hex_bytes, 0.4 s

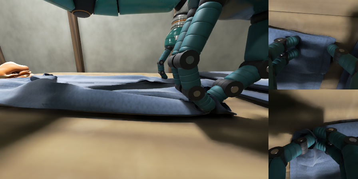R 88 37 103, -10 100 1, -99 -10 8, 0, tips 0 -5 141, 12 8 144, -12 7 144. L 144 35 330, -3 100 0, 100 3 -7, 47, tips 0 32 146, 12 -32 147, -12 -32 147. Base. Head 10 15. Camera 880, 0 26 97, 100 0 0

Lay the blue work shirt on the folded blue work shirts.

800800800800800800FFF8008008008008008008008008007FF801843800800800A12800800800800800800800800800800800800800800
